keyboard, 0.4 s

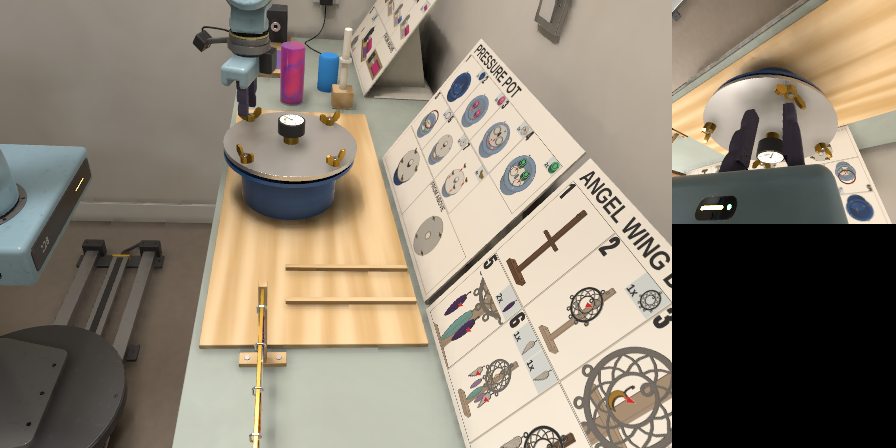R -118 388 848, 0 100 0, 19 0 98, 30. Base. Camera 549, 5 60 79, 100 -8 0

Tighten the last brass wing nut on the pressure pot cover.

> q45
